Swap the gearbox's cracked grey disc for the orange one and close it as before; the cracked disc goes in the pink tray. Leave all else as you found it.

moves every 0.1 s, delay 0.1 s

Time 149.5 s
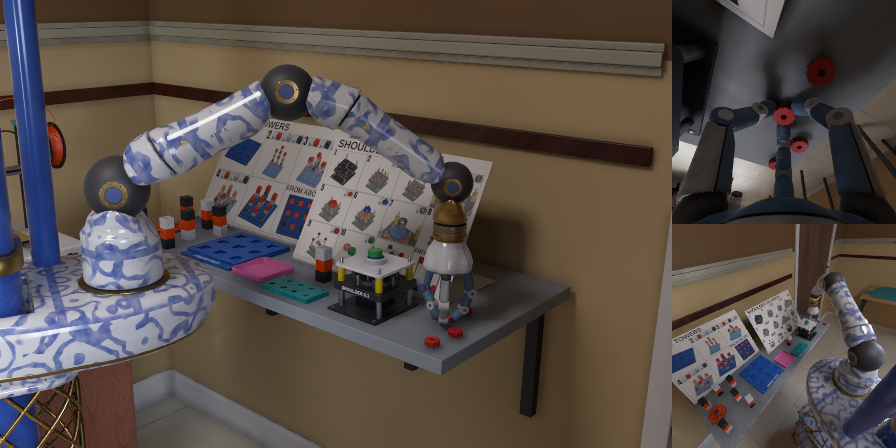C516 R552639586500600500575500433023t500480646i517509647m482509647e481537589

Rt500498500i502501500
Rt500494500i505503500m495503500
Rt500494500i506504500m495504500
Rt500495500m495503501
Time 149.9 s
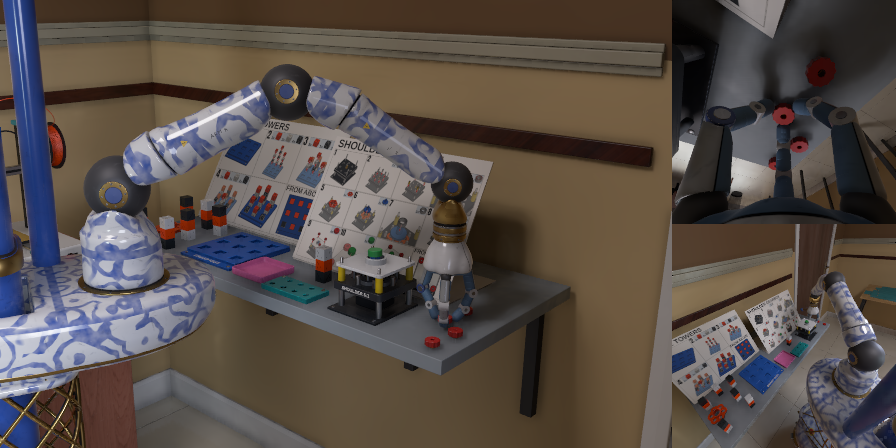C516 R552639586500600500575500433030t500476646i520511646m479511646e481537589

hold
R500495500500498500500t500495500i505503500m496503500
R499485500500496500500t500492500i507504500m494504500
R498474500500484500500m494504500
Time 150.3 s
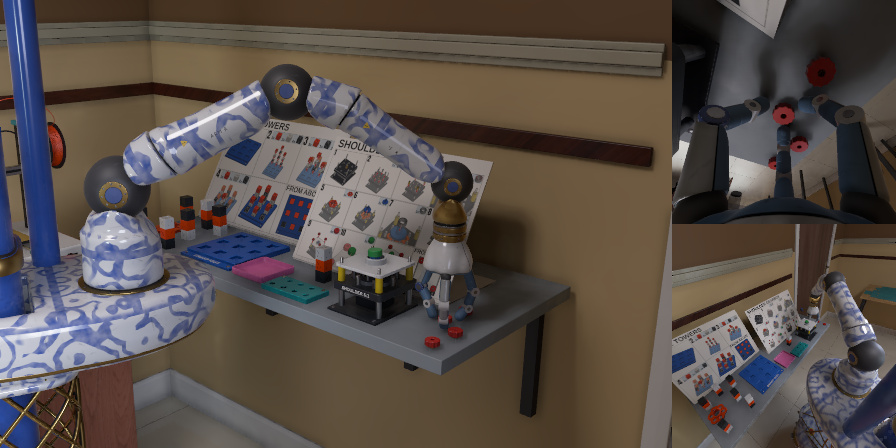C516 R552637586500600500576500435042t500471646i525514646m475514646e480535589

R497465502500466500500
R494460503499452500500
R489459505499447500500
R484460509500445501500e480474487
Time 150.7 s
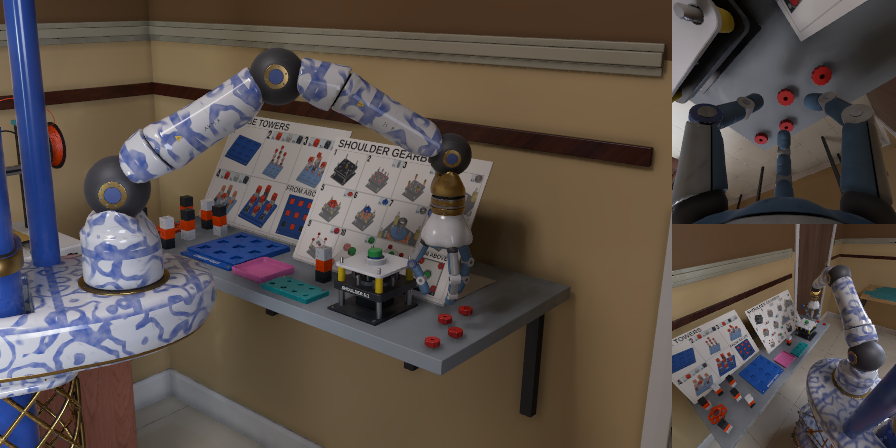C516 R550622587501600500599499483053t500465646i530517646m470517647e473525586

R480462513500444501500
R476467515500445501500
R470472518500445501500
R467480520499445501500
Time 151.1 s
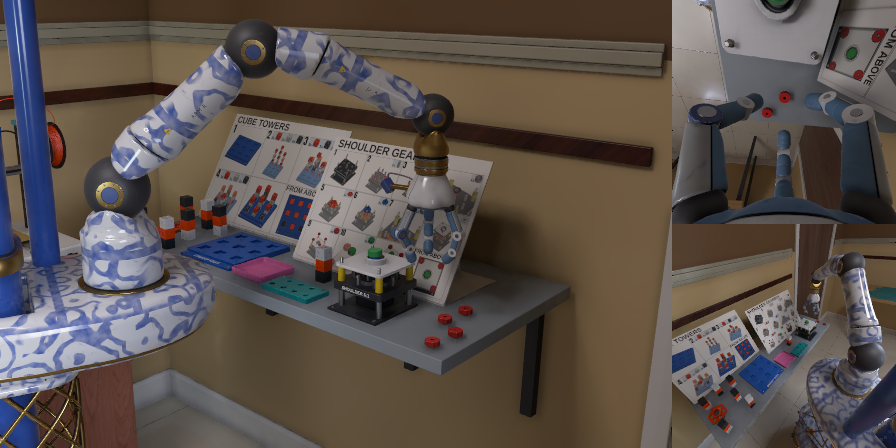C516 R541607593501600500579499561054t500465646i530517646m470518647e463514582

R464487522499444501500
R464498523500444502500
R466510521500445502500
R475519516500454501500
